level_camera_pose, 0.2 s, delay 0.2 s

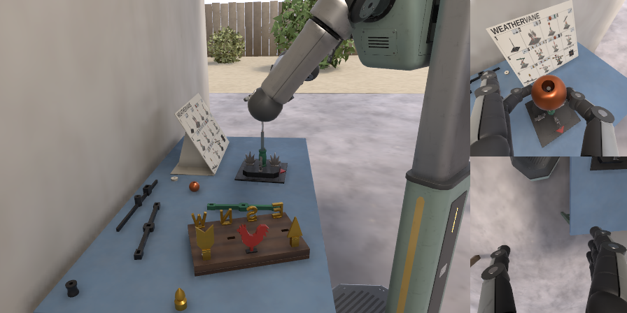R 488 176 1611, 0 100 0, -99 0 16, 126, tips 0 -75 145, 23 74 147, 0 74 147, -23 74 147. L 104 310 1370, -62 60 51, 69 10 72, 48, tips 0 34 145, 23 -87 141, 0 -32 146, -23 -85 143. Base. Camera 609, -1 36 93, 100 2 0
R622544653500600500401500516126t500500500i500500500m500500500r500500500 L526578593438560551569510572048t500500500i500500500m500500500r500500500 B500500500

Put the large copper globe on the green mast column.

L526584593438560551569510572034t500483496i500497499m500526492r500495497
